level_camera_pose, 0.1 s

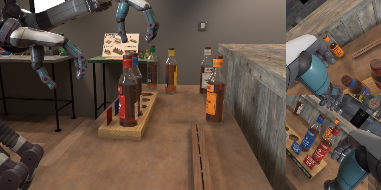R -220 138 728, 33 94 8, 91 -34 23, 60, tips 21 18 153, 30 98 155, 6 98 155. L -22 32 908, 2 100 2, -99 2 14, 60, tips 21 -18 153, 30 -98 155, 6 -99 154. Camera 335, 0 25 97, 100 0 0
R445534432533594508591466523060t500500500i500500500m500500500 L495508477502600502401502514060t500500500i500500500m500500500

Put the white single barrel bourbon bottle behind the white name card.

L501507485502600501401502515061
